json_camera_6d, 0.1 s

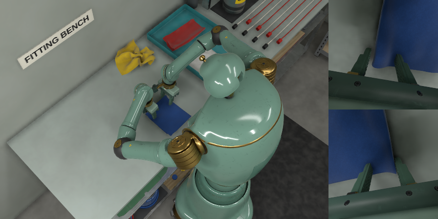R 13 -52 1818, -7 60 80, -72 -59 37, 47. L -71 19 1776, 12 47 87, 72 57 -40, 49. Base. Camera 2330, 1 -49 -87
{"right": {"position": [0.013, -0.052, 1.818], "rotation": [-0.690, 0.546, -0.475, -0.719, -0.586, 0.373], "gripper": 0.047}, "left": {"position": [-0.071, 0.019, 1.776], "rotation": [0.685, -0.677, 0.270, 0.719, 0.567, -0.403], "gripper": 0.049}, "base": [0.000, 0.000, 0.000]}

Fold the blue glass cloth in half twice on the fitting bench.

{"right": {"position": [0.014, -0.050, 1.819], "rotation": [-0.692, 0.544, -0.475, -0.718, -0.586, 0.375], "gripper": 0.045}, "left": {"position": [-0.069, 0.022, 1.776], "rotation": [0.681, -0.680, 0.271, 0.723, 0.565, -0.398], "gripper": 0.046}, "base": [0.000, 0.000, 0.000]}
